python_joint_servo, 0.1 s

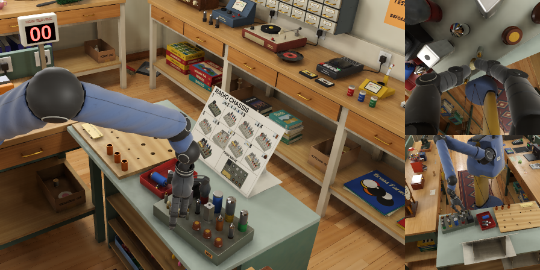R joints 40 139 -80 110 -45 32 -109, 148 -873 90, 14 10 -99, -98 -9 -15, 34, tips 0 -15 174, 15 12 175, -15 72 178. Torso joints 605. Base. Camera -1025 -982 1127, 85 3 -53, 8 -99 6
arm.servo_j([0.703, 2.426, -1.388, 1.928, -0.786, 0.555, -1.895])
arm.gripper.move(0.034)
arm.move_thumb(0.000, -0.015, 0.174)
arm.move_index(0.015, 0.012, 0.175)
arm.move_middle(-0.015, 0.072, 0.178)
torso.move(0.605)
base.move(0.000, 0.000, 0.000)

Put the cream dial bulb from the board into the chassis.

arm.servo_j([0.704, 2.423, -1.391, 1.927, -0.784, 0.552, -1.895])
arm.gripper.move(0.020)
arm.move_thumb(0.000, -0.010, 0.173)
arm.move_index(0.015, 0.005, 0.172)
